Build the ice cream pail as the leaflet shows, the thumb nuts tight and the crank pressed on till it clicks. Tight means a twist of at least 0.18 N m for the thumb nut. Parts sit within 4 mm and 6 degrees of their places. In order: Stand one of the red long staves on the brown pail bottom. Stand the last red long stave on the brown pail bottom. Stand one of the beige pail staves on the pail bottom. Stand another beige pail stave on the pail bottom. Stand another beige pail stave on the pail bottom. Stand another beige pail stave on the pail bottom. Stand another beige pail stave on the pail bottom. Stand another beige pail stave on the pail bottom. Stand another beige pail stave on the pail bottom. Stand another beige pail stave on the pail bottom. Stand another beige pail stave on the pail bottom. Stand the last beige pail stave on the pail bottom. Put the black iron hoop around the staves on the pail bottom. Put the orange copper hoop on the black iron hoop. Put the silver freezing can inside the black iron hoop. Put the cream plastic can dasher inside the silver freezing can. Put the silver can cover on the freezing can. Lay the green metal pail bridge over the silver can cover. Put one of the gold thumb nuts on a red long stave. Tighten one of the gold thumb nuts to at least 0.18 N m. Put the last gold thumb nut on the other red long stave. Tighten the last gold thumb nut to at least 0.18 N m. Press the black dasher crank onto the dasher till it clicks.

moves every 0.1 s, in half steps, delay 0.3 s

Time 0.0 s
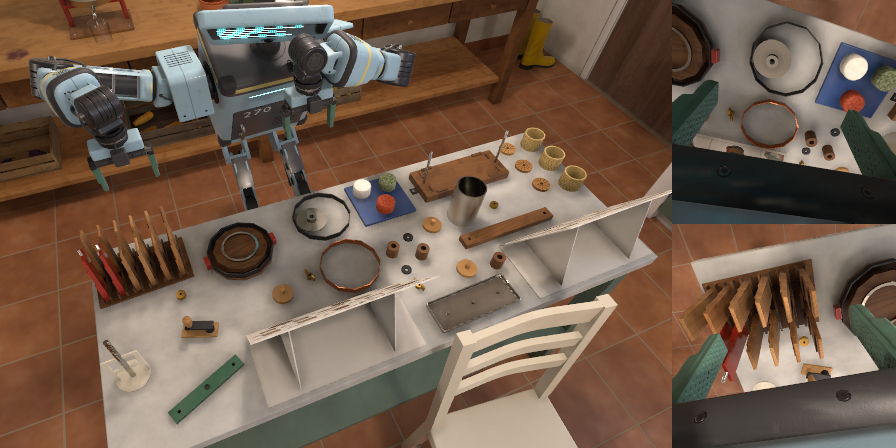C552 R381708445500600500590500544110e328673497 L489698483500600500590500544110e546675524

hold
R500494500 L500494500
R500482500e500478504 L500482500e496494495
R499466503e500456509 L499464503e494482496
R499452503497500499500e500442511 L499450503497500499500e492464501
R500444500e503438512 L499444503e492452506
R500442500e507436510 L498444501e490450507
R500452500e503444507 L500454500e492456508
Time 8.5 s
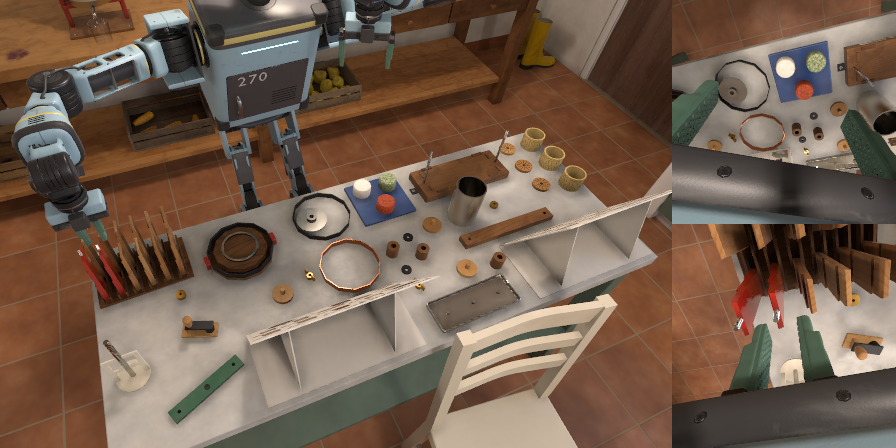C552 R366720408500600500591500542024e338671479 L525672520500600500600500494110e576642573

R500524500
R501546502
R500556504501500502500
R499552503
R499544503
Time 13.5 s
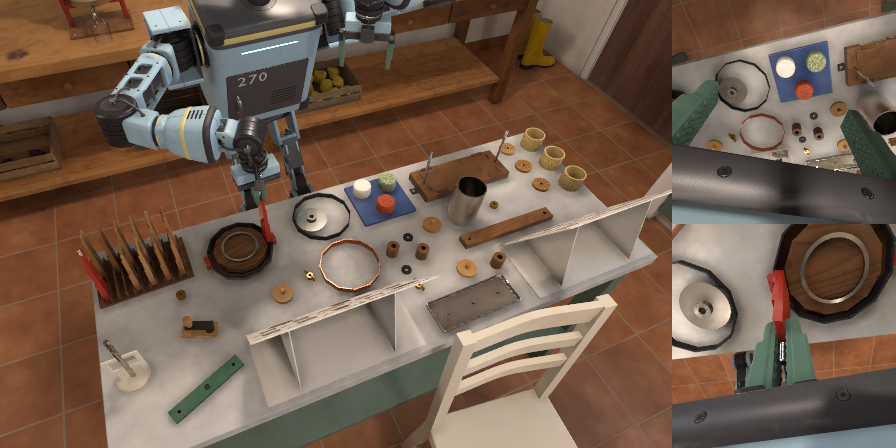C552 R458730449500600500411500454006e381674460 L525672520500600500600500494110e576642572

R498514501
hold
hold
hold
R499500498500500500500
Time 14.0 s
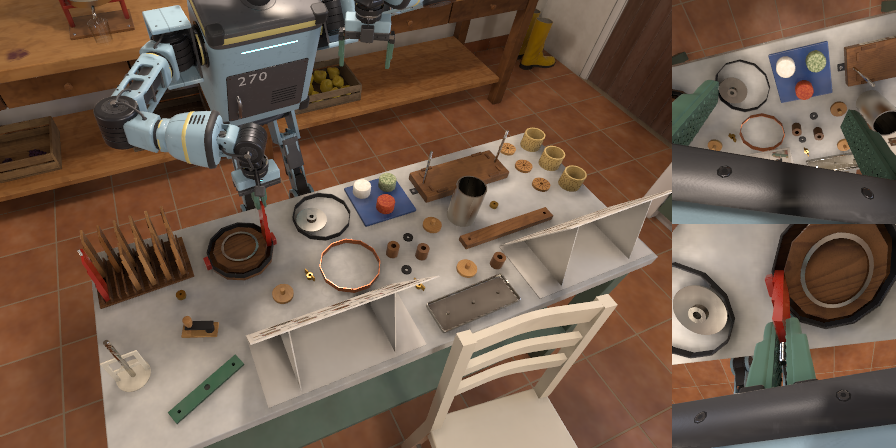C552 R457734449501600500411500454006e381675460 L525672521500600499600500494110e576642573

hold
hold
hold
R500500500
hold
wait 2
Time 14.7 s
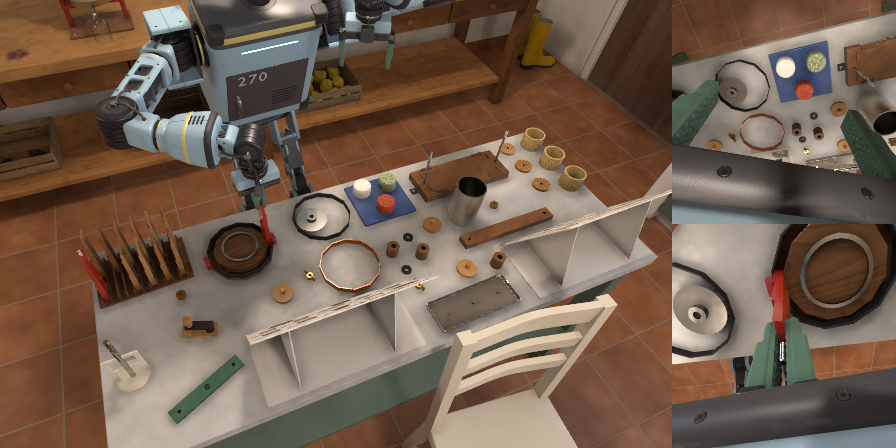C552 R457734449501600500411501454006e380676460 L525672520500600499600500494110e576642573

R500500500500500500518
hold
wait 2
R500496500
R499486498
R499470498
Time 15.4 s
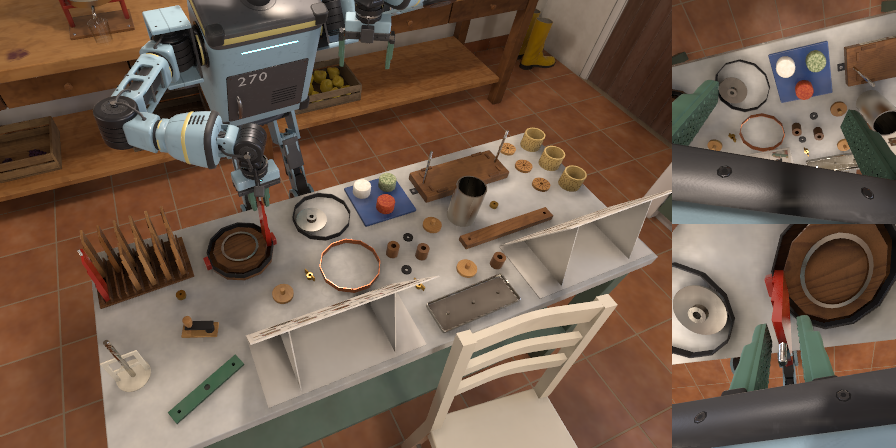C552 R457734449501600500411501454024e380675460 L525672520500600499600500494110e576642573

R499450498
R500440500
R500448500
R500466500
R500482500
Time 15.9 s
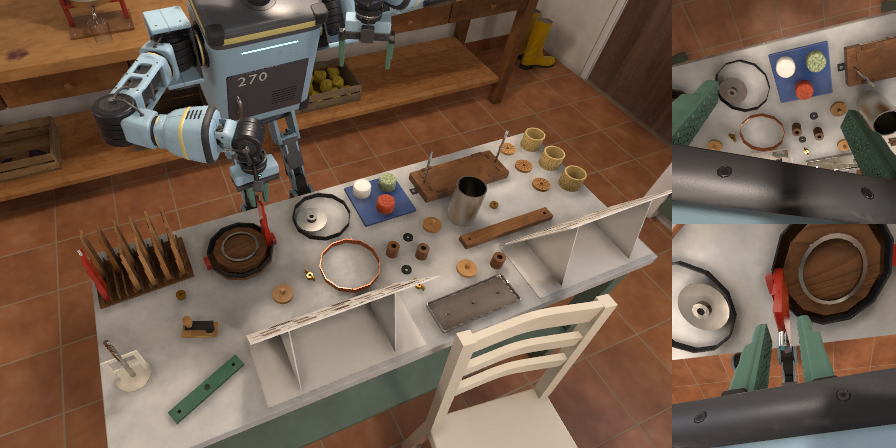C552 R457728448501600500411501454024e380673460 L525672520500600500600500494110e576642572

hold
hold
hold
B500498500
B502494499
B504489498
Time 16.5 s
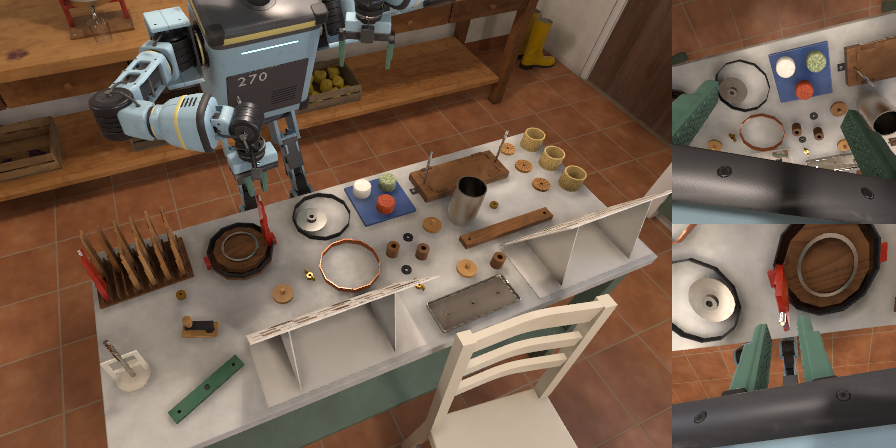C552 R457720448501600500411501454024e380670460 L525672520500600500600500494110e576642573

B505483497
B506478496
B508474495
B509470494
B510467494
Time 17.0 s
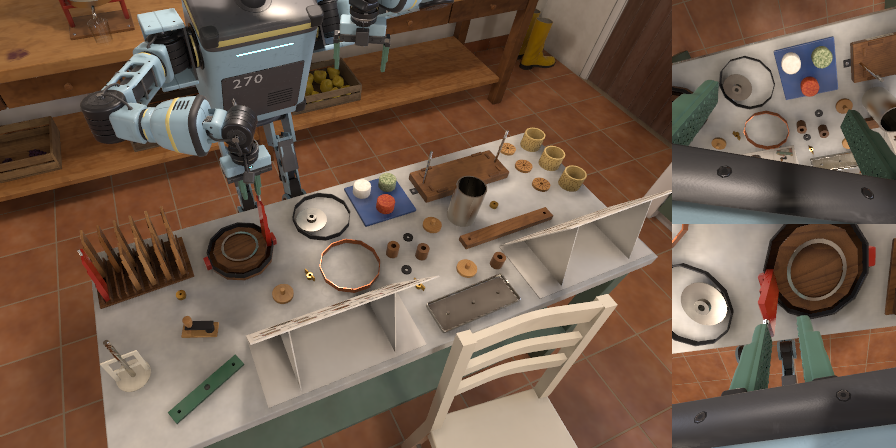C552 R452720445500600500411500454024e377670458 L520672516500600499600500493110e573642569

B510465494
B510464494
B510463494
B510464494
B510466494
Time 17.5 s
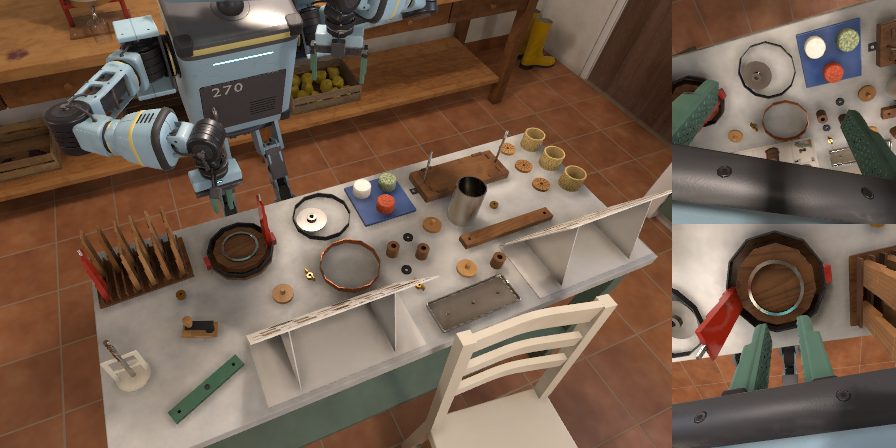C552 R435720432501600500410501456024e361670447 L505672502500600500600500491110e560642554

B509469494
B508473494
B507477495
B506481497
B504486498
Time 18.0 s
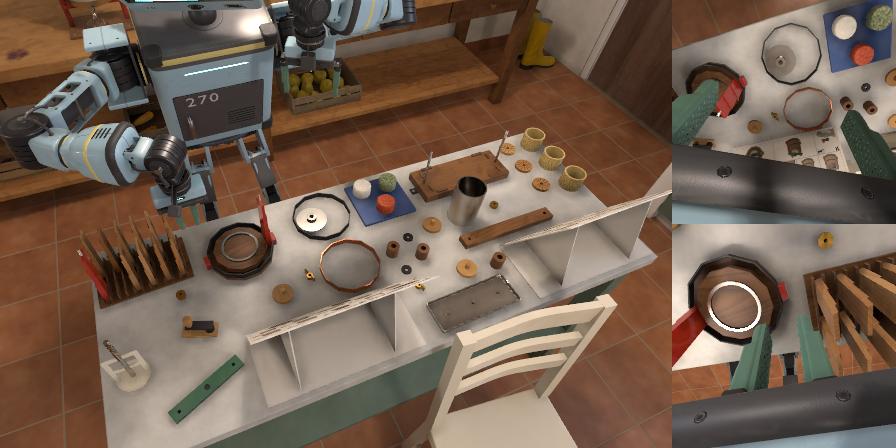C552 R418720419501600500409501458024e343670436 L489672488500600500599500489110e544642539

B502492499
hold
hold
hold
hold
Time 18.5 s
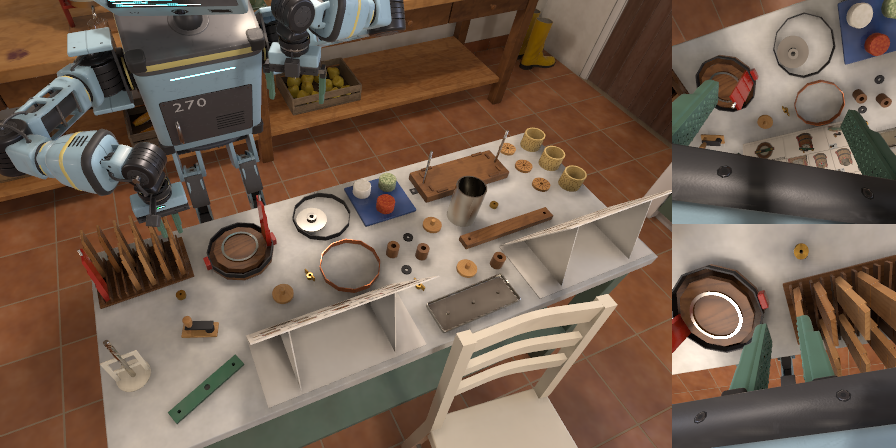C552 R410720414501600500409501459024e335670431 L482672482500600500599500488110e537642531

hold
R486500497500522500500
R473500494500546500500
R459502492500568500500
R449504489500584500500e457496512
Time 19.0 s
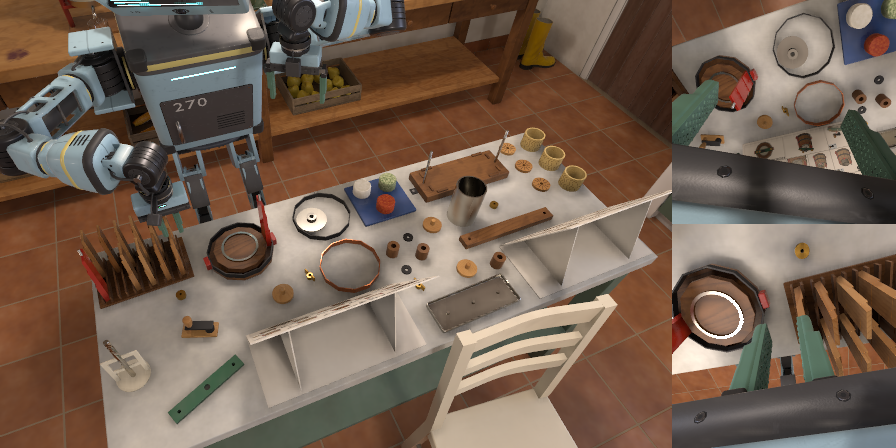C552 R410720415501600500408501461024e335670431 L482672482500600500599500488110e537642531

R444502487500590500500
R442498488500592500500
R442500488500594500500
R444500487500594500500e455500517
R444502487500594500500e456498519
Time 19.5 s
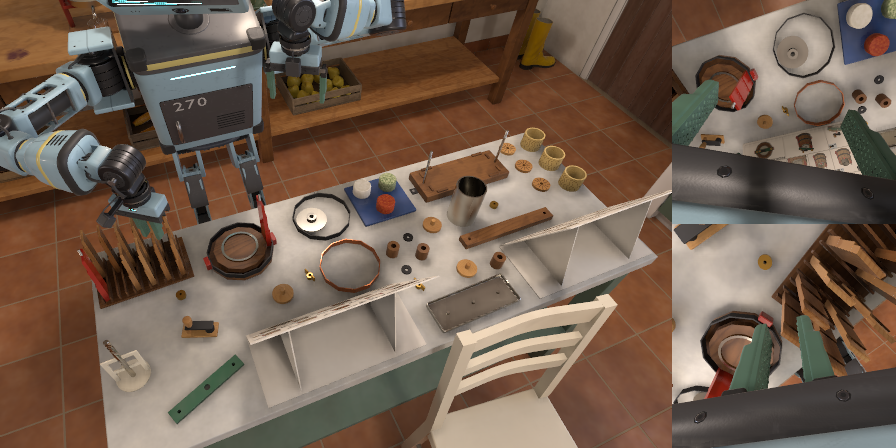C552 R397720412501600499405501530024e325669434 L482672482500600499599500488110e537642531

R442502486500594500500e457500521
R442500486500592500500e458500523
R443502490502592499500e461504521
R446500491502594499500e462502523
R447498488501594502500e468502521
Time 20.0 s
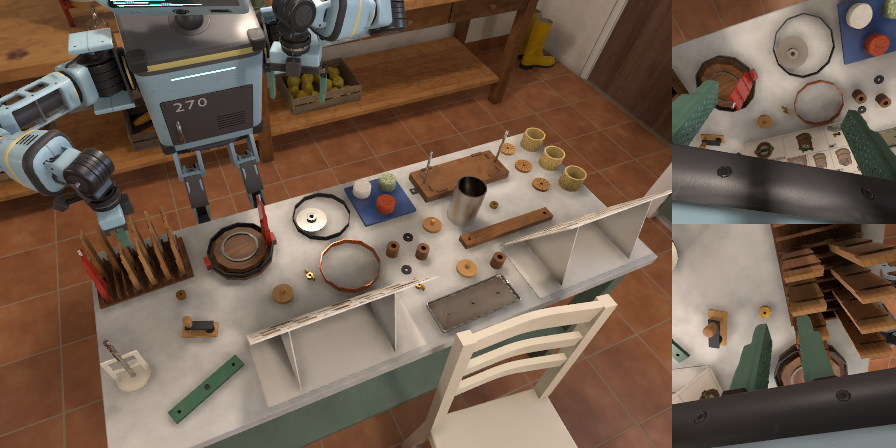C552 R382720409500600499463501593024e312670439 L482672482500600499599500488110e537642531

R446496487501594502500e468498523
R446504487500594500500
R447500484500592500500
R451504487500586500500
R461502491500568500500
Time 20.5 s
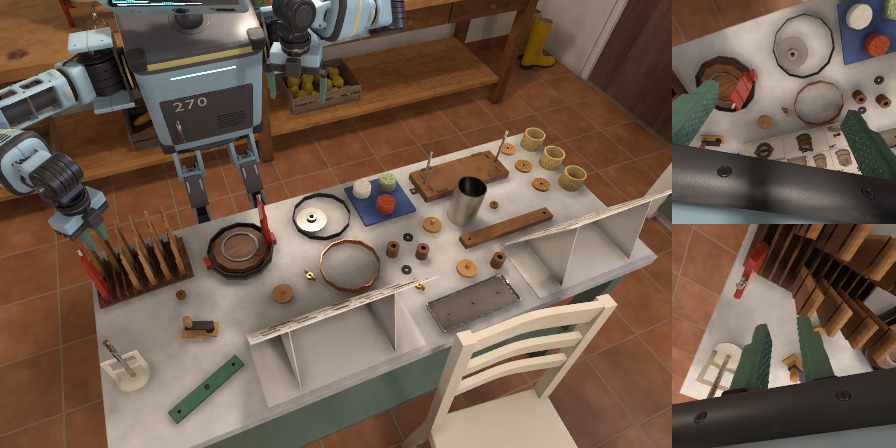C552 R367720406500600500548500588024e303670445 L483672482500600500599500488110e537642531

R472502497500546500500
R487500499500524500500
R496500500
hold
R500500500
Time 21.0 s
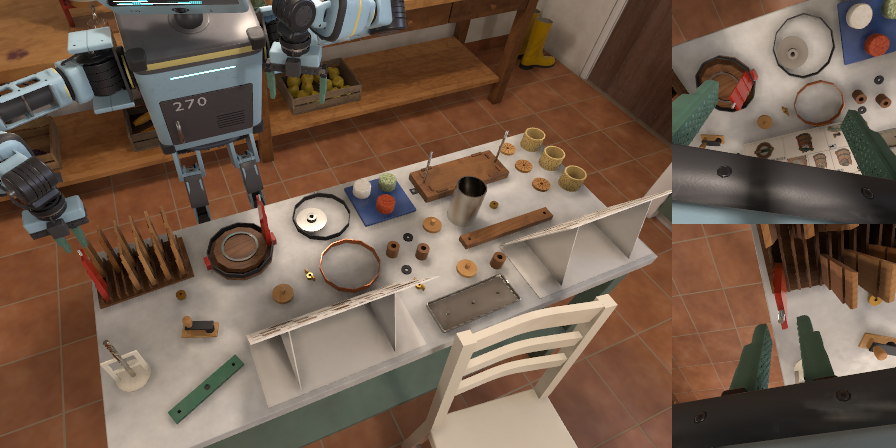C552 R357721403500600500590500543024e296672450 L482672482500600500599500488110e537642531

R500504500
R500524500
R500546500
R500558500e498508501
R500556500
R502542499
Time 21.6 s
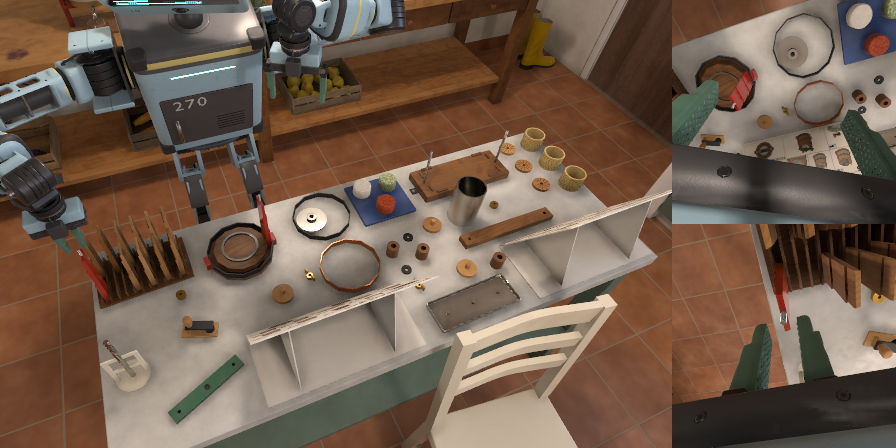C552 R356723403500600500591500542024e296673450 L483672482500600499599500488110e537642531

R501530502
R500514500
hold
hold
R500500500500500500476
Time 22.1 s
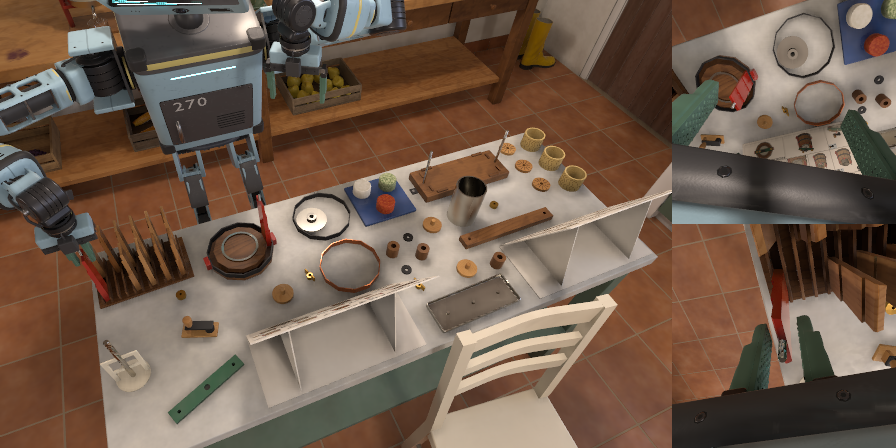C552 R357735403500600500590500543024e296675450 L482672482500600499599500488110e537642531

hold
hold
hold
R500496500
R502474499
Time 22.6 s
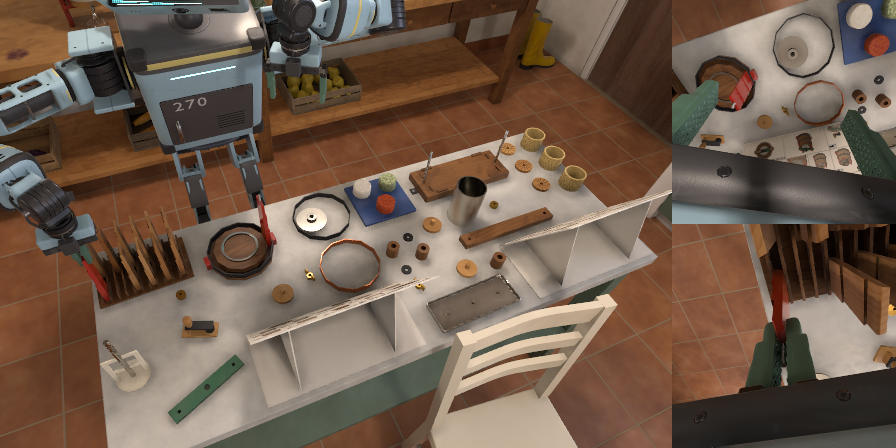C552 R357736403500600500591500543006e296676450 L482672482500600499599500488110e537642531

R504446498
R506418499
R510400502
R518396507
R531398511e524460485
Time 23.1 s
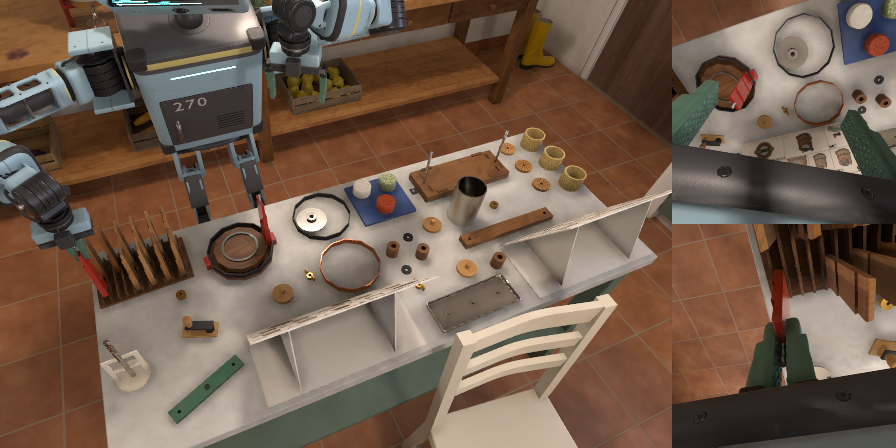C552 R357728403500600500591500543006e296674450 L482672482500600500599500488110e537642531

R539400514e531454482
R545404517500498500500
R567434528
R590462537
R603486545501498502500
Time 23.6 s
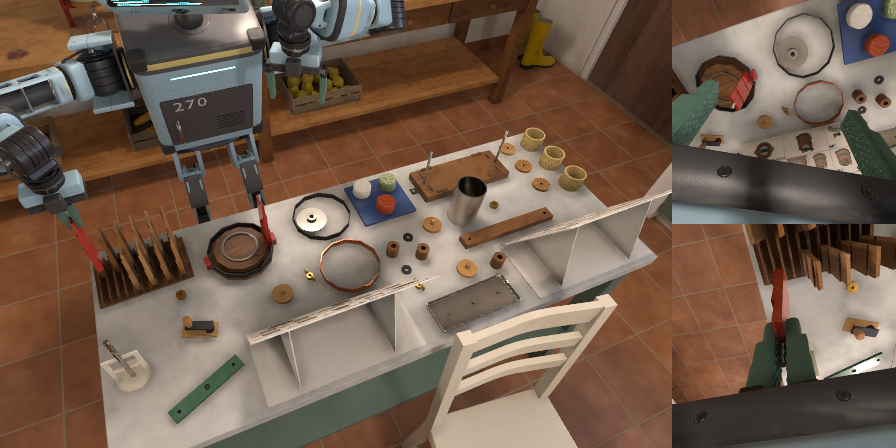C552 R364701406500600500590500543006e301665447 L483672482500600500599500488110e537642531

R607492549e568474470
R607498549e569476474
R604500548499498498500e576480475
R601506545e580484478
R596514541502498499500e579492481
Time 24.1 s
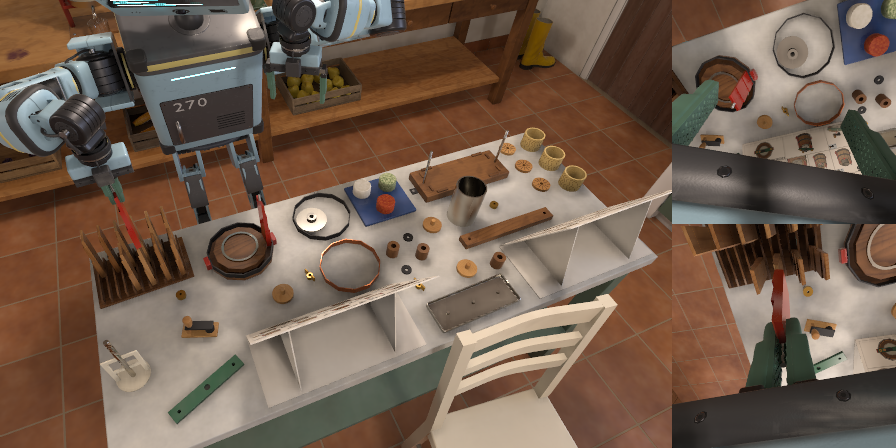C552 R389693417499600500590501544006e316658439 L483672482500600500599500488110e537642531

R579546531e563508483
R562578521
R547598517499498498500
R538604518
R528594514
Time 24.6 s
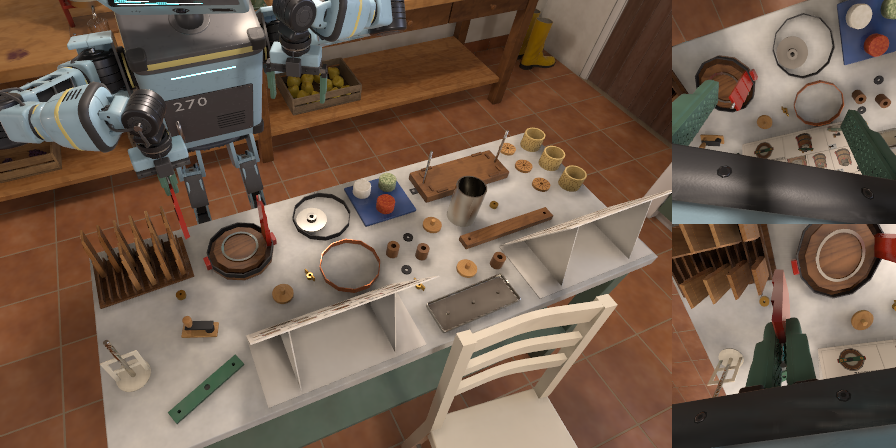C552 R414700427499600500589501545006e337655434 L483672482500600500599500488110e537642531

R514580507e516534493
R503560503e505522496
R498544501
R497522499
hold
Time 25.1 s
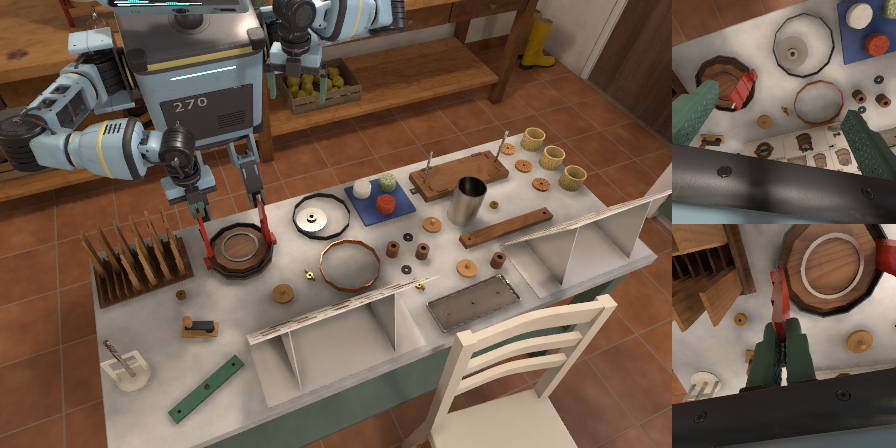C552 R422724431500600500589500546006e345666430 L483672482500600500599500488110e537642531

hold
hold
R506502499
R511504500
R507510501501500502500
R503512501
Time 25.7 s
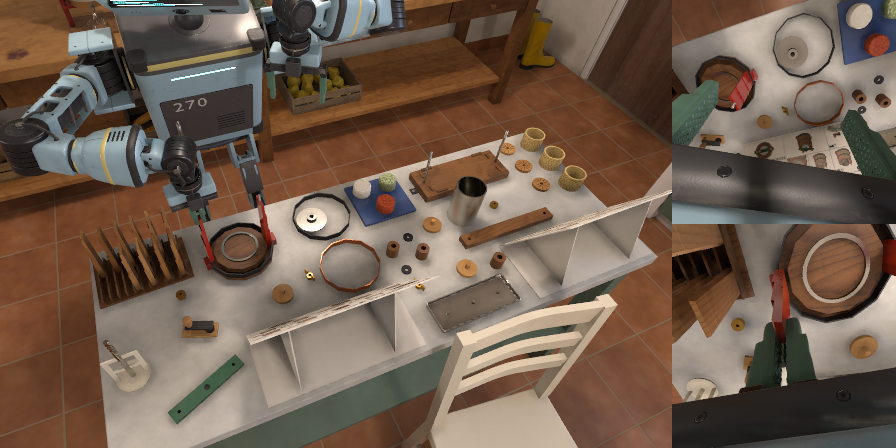C552 R422728431500600500589500546006e344668430 L482672482500600499599500488110e537642531

R500516500
R499520498
R500522500
R500520500
R501512502
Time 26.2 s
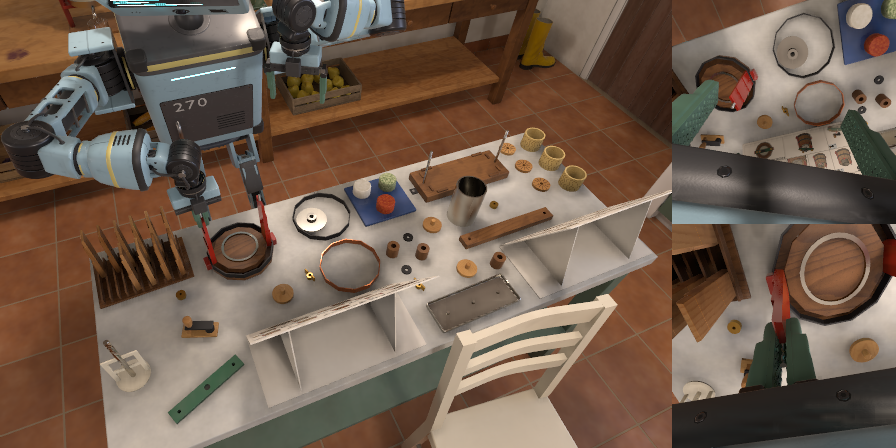C552 R423732431499600500589501546006e346670430 L482672482500600500599500488110e537642531

hold
R500502500
hold
R500502500500500500518
hold
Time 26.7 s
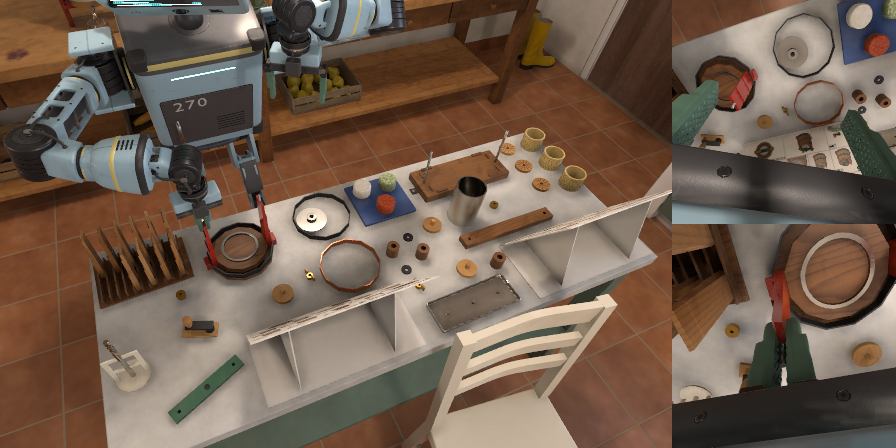C552 R423735431499600500589501546006e347672429 L482672482500600499599500488110e537642531

hold
hold
R500494500
R501470497
R498444495
R476428491e475460507
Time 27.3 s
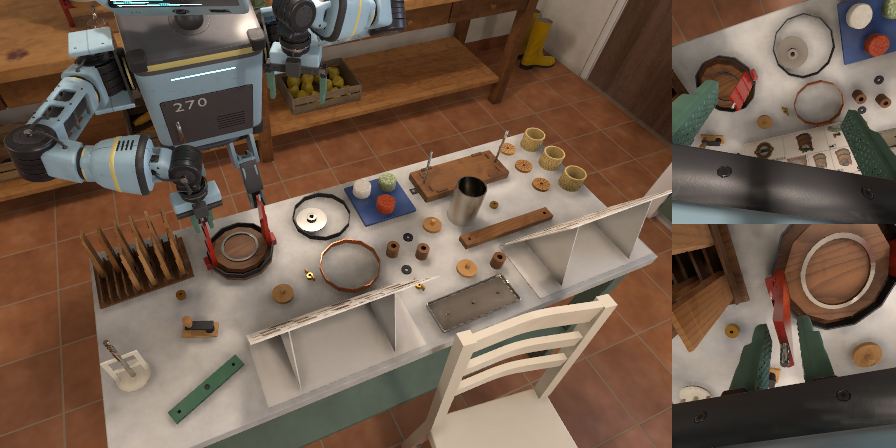C552 R423735431499600500589501546024e347672429 L483672482500600500599500488110e537642531

R450434485500502500500
R423476479500504500500
R409524477500504500500
R424542481500504500500
R451536487
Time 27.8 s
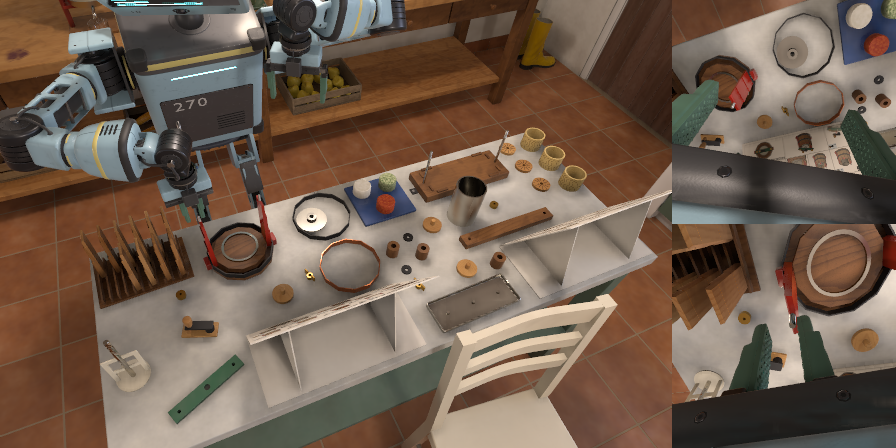C552 R418721429499600500589501545024e341665431 L483672482500600499599500488110e537642531

R478522494500502500500
hold
hold
hold
hold
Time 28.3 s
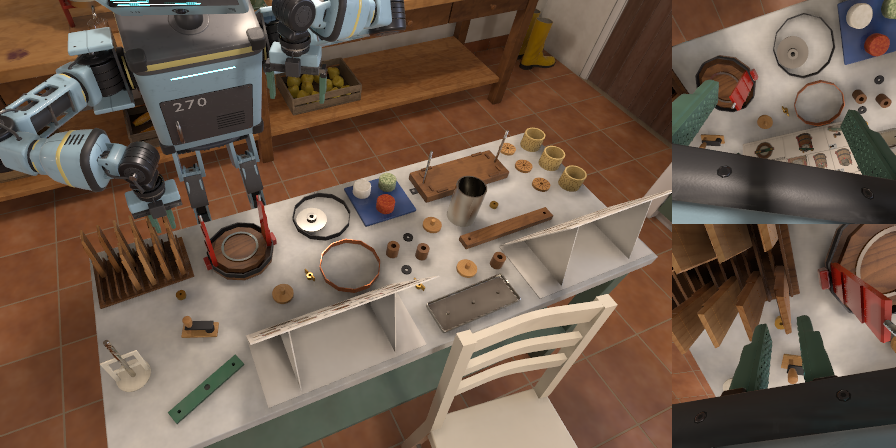C552 R401729425500600500590500543024e325670434 L482672482500600500599500488110e537642531

hold
hold
hold
hold
R500502500
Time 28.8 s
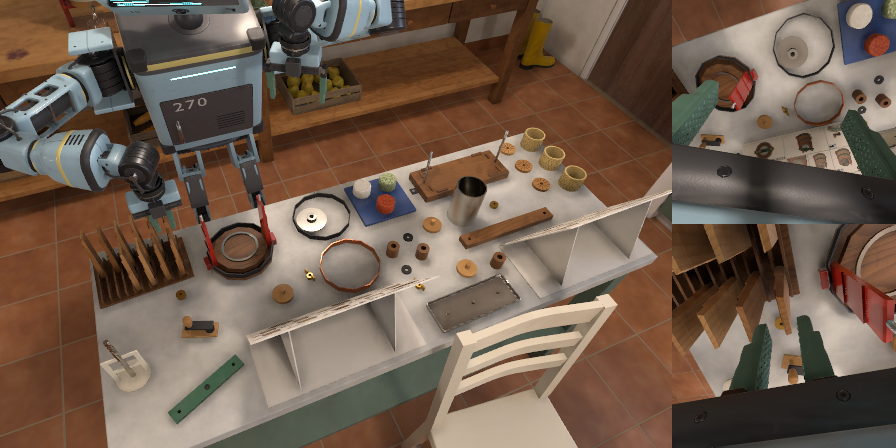C552 R402729425500600500590500543024e325670434 L482672482500600499599500488110e537642531

R500514500
R500530500e502506499
R501538502
R502538499
R502530499
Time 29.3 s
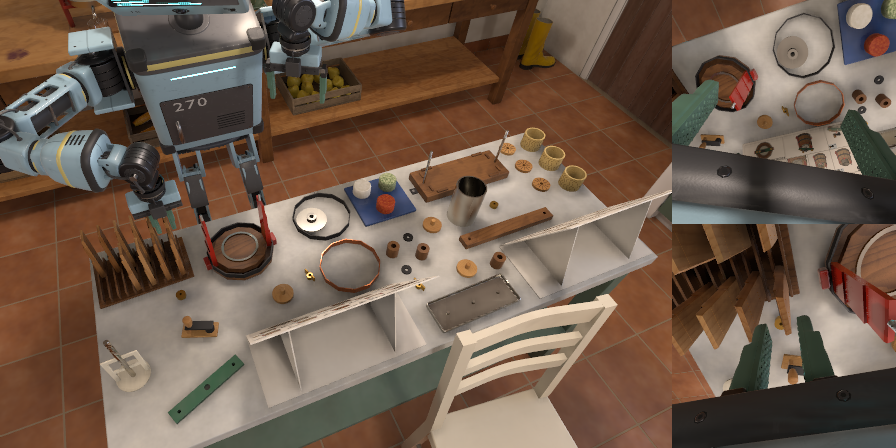C552 R402730424500600500590500543024e325671434 L482672482500600499599500488110e537642531

R500520500500500500476
hold
hold
hold
R500496500
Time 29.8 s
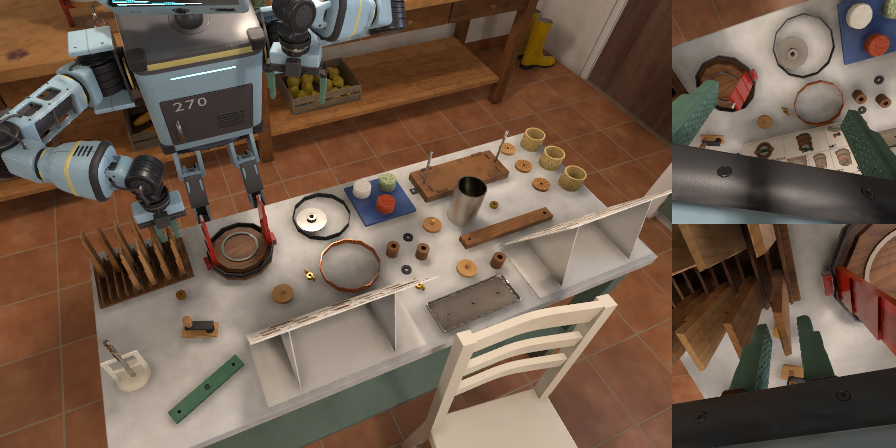C552 R402738424500600500590500543022e326674433 L482672482500600500599500488110e537642531

R503472501
R504444500
R506416499500498500500
R506398499500492500500e506450504
R513390501501480502500e514448503
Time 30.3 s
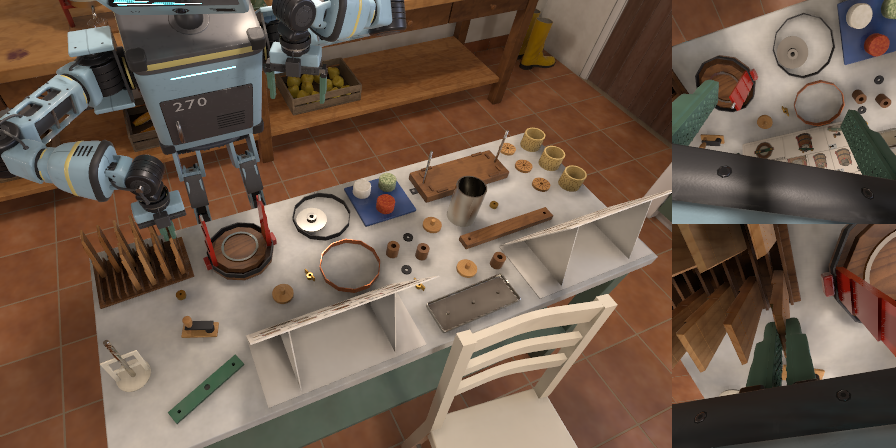C552 R402736425500600500590500543006e326673433 L482672482500600500599500488110e537642531

R523392503501468502500e529450501
R530392509500462500500e531452502
R533390512500458500500e538450503
R542396512500444500500e555452502
R555408511500430500500e568458501
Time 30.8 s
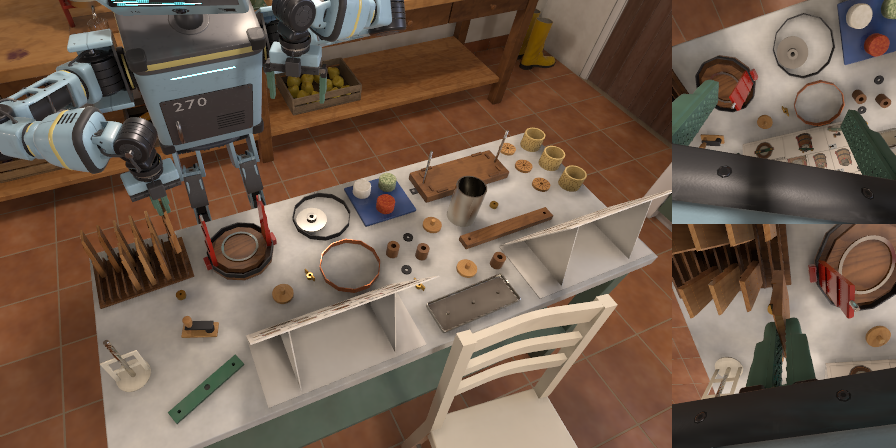C552 R404713425500600500585500552006e329661434 L482672482500600500599500488110e537642531

R568440510500416500500e574474498
R575476511500406500500e572478501
R579496511500402500500e573486503
R579502511499402498500e578498503
R577530512500404500500e575524498
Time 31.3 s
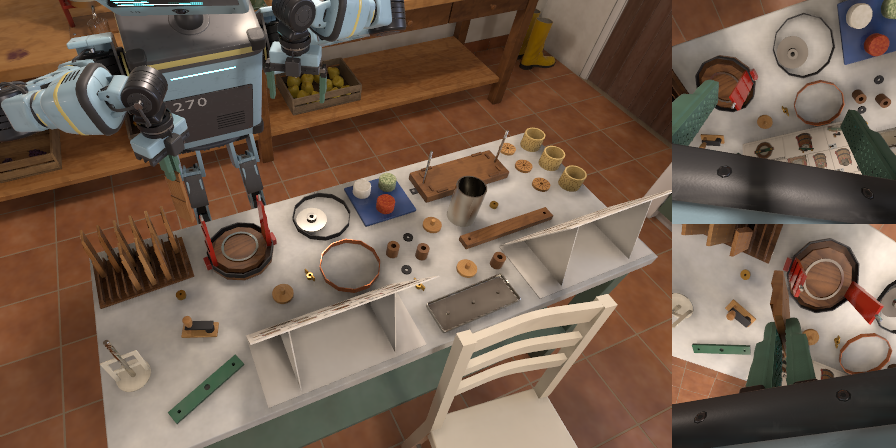C552 R418685428500600500540500592006e344650434 L482672482500600499599500488110e537642531

R574552515499406498500e566532497
R570576515499408498500e562542497
R566592515500410500500e560552498
R567596512500412500500e557556501
R569594509499414498500e560554507
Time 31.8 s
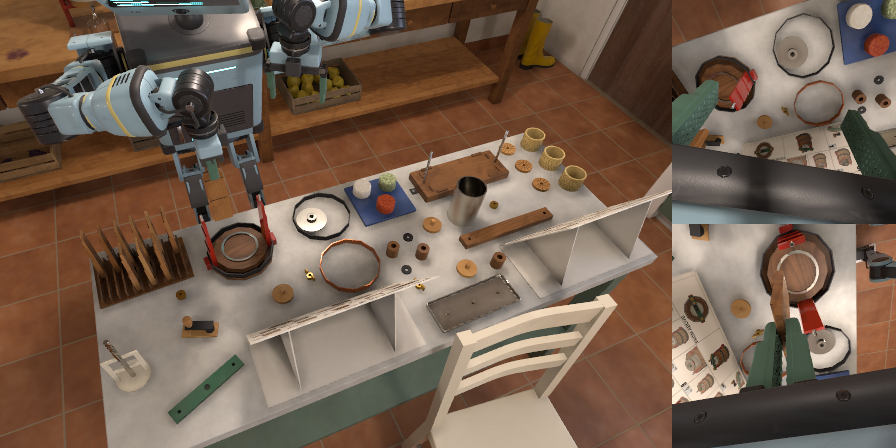C552 R439690431500600500452500588006e364652434 L483672482500600499599500488110e537642531

R567588508499418498500e559550511
R558582507499428498500e554546513
R534570509499454498500
R512558512499480498500
R497550514
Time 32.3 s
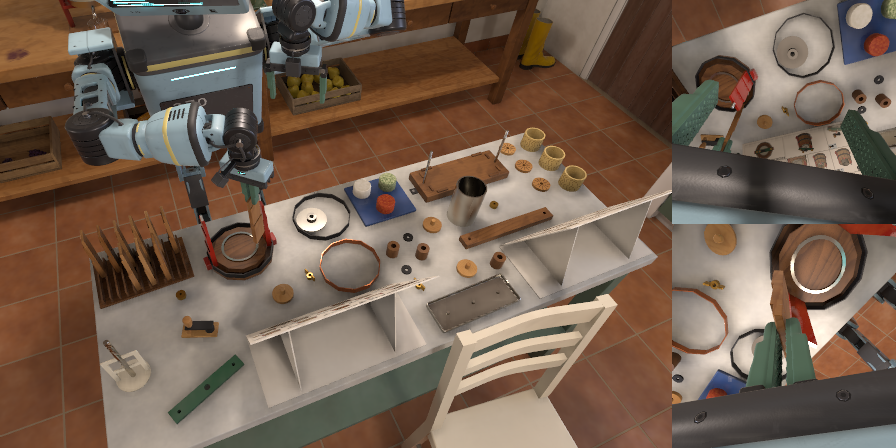C552 R458714434500600500403500526006e381666435 L483672482500600499599500488110e537642531

R494542516e494532496
R496524511500500500500
R499508503
hold
R500500500
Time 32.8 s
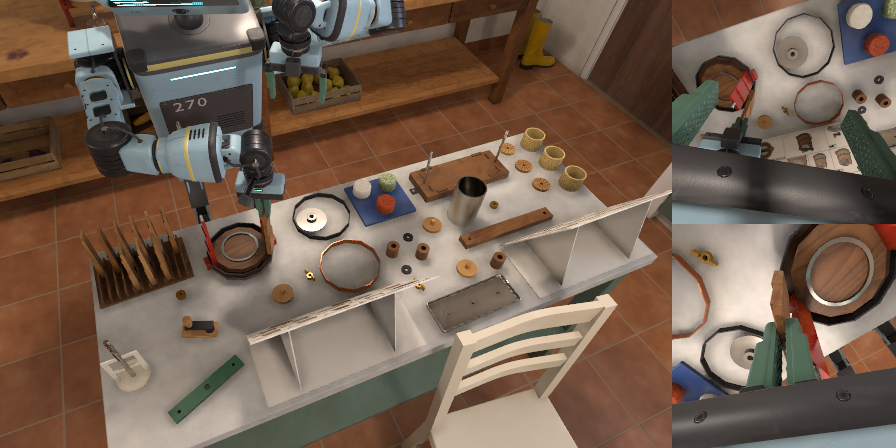C552 R462730437501600500400501505006e384676436 L482672482500600499599500488110e537642531

hold
hold
R492502506
R484504509
R487510506
R497514503
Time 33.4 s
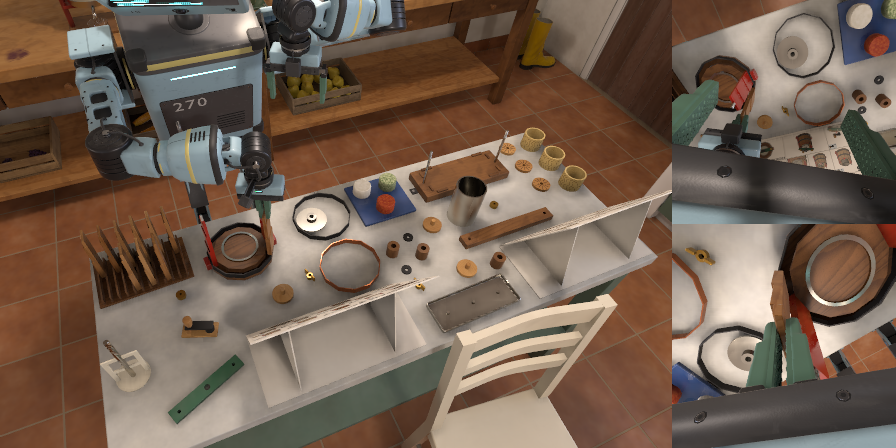C552 R461731438500600500400500504006e384677436 L482672482500600500599500488110e537642531

R501516502
R501518502
R500520500
R500518500
R500510500
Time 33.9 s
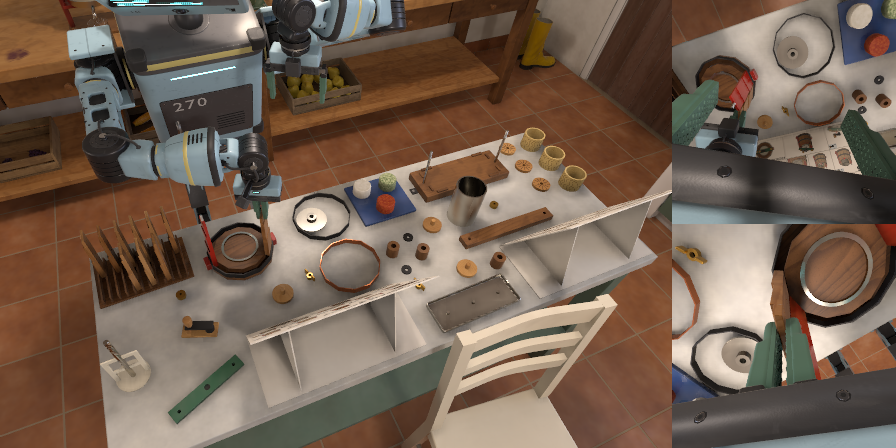C552 R459734439500600500400500504006e382678435 L482672482500600500599500488110e537642531

hold
R500500500
hold
R500500500500500500518
hold
hold
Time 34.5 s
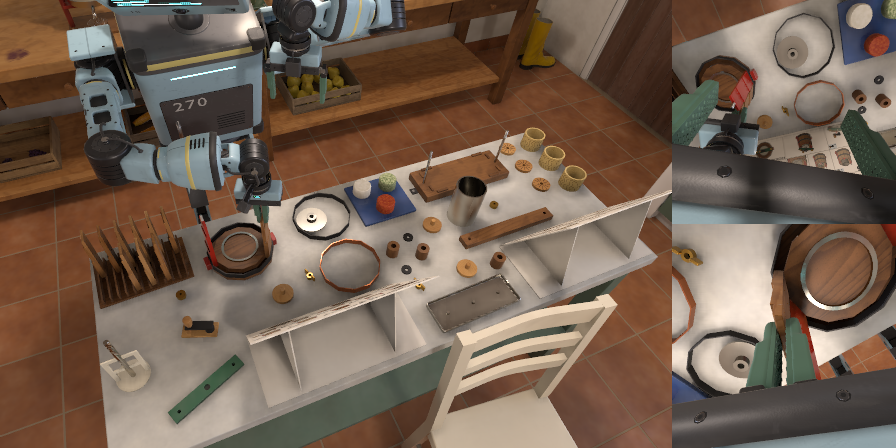C552 R459737439500600500400500504006e382680435 L483672482500600499599500488110e537642531

hold
R500496500
R500470500
R494444501
R465438500500494500500
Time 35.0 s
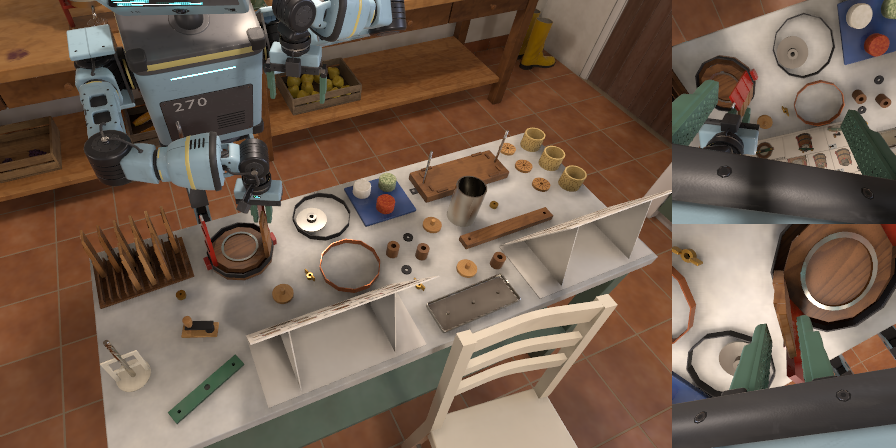C552 R459737439500600500400500504024e382680435 L482672482500600499599500488110e537642531

R432450504500486500500e436470478
R402472506500480500500e408480475
R384492509500476500500e392496478
R377504508501474502500e384504483
R376510506501474502500e383508492
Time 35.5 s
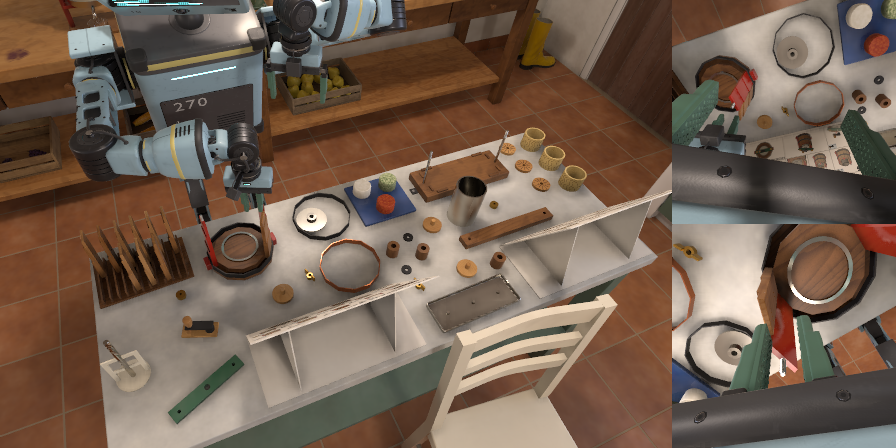C552 R452726440501600500400501499024e375674433 L483672482500600499599500488110e537642531

R379508503501474502500e381508502
R383506501501474502500e382506510
R382514506501476502500e382510519
R387520510501476502500e383512527
R410514509500480500500
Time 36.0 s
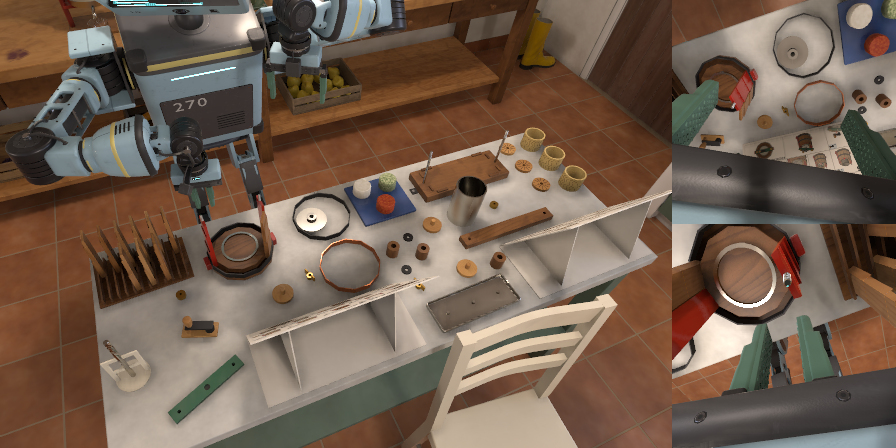C552 R420725441501600499403501477024e344674430 L483672482500600499599500488110e537642531

R436510504501486502500
R466504502
hold
hold
hold
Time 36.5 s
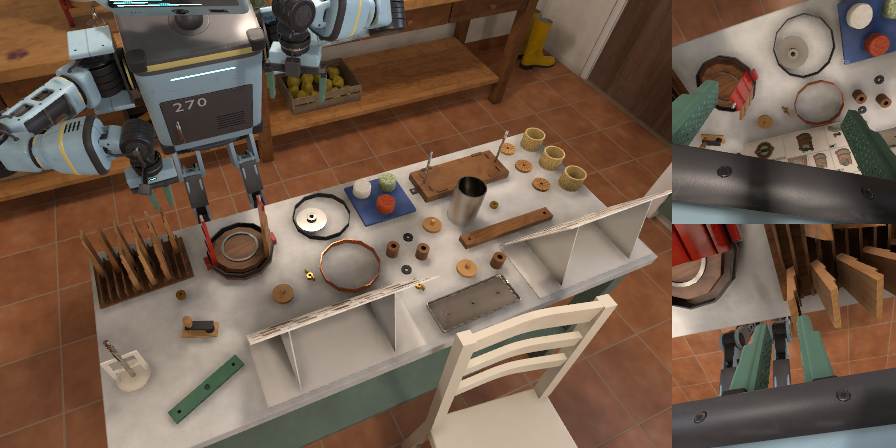C552 R395729443501600499409500458024e318677436 L482672482500600499599500488110e537642531

R499516498
R498534496
R499540498502500499500
R498538501
R500528500
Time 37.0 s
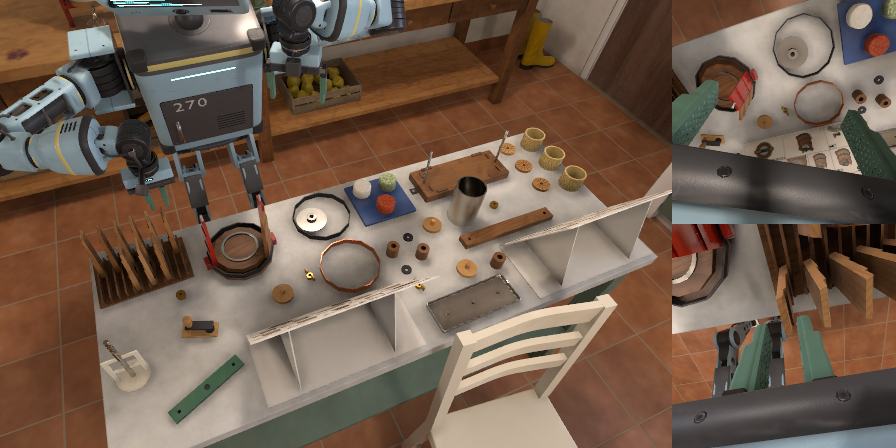C552 R393730443500600500409500458024e316677437 L483672482500600499599500488110e537642531

R502518499500500500476
hold
hold
hold
R500496500
